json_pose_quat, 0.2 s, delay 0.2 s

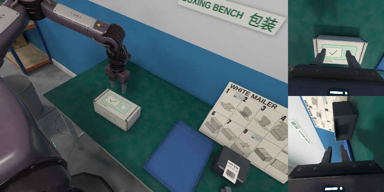R 484 -493 76, 80 60 -3, -3 -2 -100, 24. L 505 133 165, 0 0 -100, 14 -99 0, 61. Base. Camera 137 -300 732, 55 40 -74, 66 -74 9
{"right": {"position": [0.484, -0.493, 0.076], "rotation": [0.621, -0.642, 0.322, -0.313], "gripper": 0.024}, "left": {"position": [0.505, 0.133, 0.165], "rotation": [0.001, 0.998, 0.068, -0.001], "gripper": 0.061}, "base": [0.000, 0.000, 0.000]}

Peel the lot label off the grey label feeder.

{"right": {"position": [0.486, -0.491, 0.076], "rotation": [0.621, -0.642, 0.323, -0.313]}, "left": {"position": [0.506, 0.134, 0.164]}}
